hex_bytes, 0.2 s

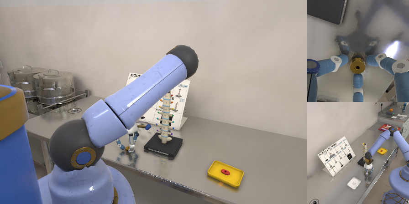R -98 505 736, 0 100 0, -58 0 -81, 35, tips 0 -28 145, 21 12 145, -21 12 145. Base. Camera 525, 1 35 94, 100 -4 0

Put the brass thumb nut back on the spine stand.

800800800800800800B46800800800800800800800800800800800800
